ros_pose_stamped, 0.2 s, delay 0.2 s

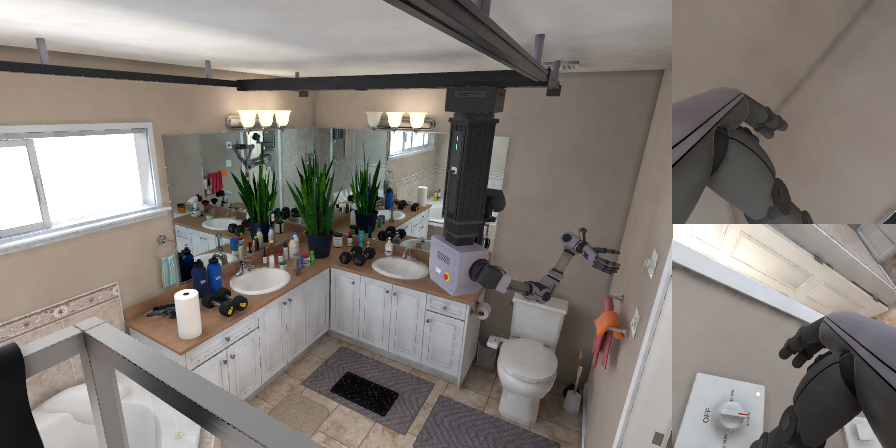R 527 -456 1571, 65 -76 0, -70 -61 -37, 85, tips 14 -3 124, 25 96 126, 5 97 126, -15 97 122, -38 92 108. L 493 401 1630, 69 71 14, -73 66 18, 96, tips 15 12 123, 26 -103 125, 5 -106 125, -16 -106 122, -40 -102 103. Base. Camera -1180 -1650 2222, 27 92 -29, 96 -28 1
right_pose: {position: {x: 0.5271, y: -0.4557, z: 1.5710}, orientation: {x: 0.577, y: -0.412, z: 0.686, w: 0.165}}
right_gripper: {position: 0.0850}
right_thumb: {thumb_x: 0.0144, thumb_y: -0.0033, thumb_z: 0.1244}
right_index: {index_x: 0.0250, index_y: 0.0963, index_z: 0.1256}
right_middle: {middle_x: 0.0050, middle_y: 0.0971, middle_z: 0.1255}
right_ring: {ring_x: -0.0152, ring_y: 0.0967, ring_z: 0.1218}
right_little: {little_x: -0.0375, little_y: 0.0920, little_z: 0.1079}
left_pose: {position: {x: 0.4928, y: 0.4008, z: 1.6297}, orientation: {x: -0.202, y: 0.624, z: 0.357, w: 0.665}}
left_gripper: {position: 0.0960}
left_thumb: {thumb_x: 0.0150, thumb_y: 0.0123, thumb_z: 0.1230}
left_index: {index_x: 0.0257, index_y: -0.1029, index_z: 0.1253}
left_middle: {middle_x: 0.0050, middle_y: -0.1058, middle_z: 0.1254}
left_ring: {ring_x: -0.0161, ring_y: -0.1062, ring_z: 0.1217}
left_little: {little_x: -0.0397, little_y: -0.1020, little_z: 0.1032}
base: {forward: 0.0000, left: 0.0000, turn_left: 0.000}

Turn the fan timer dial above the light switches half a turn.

finished: true
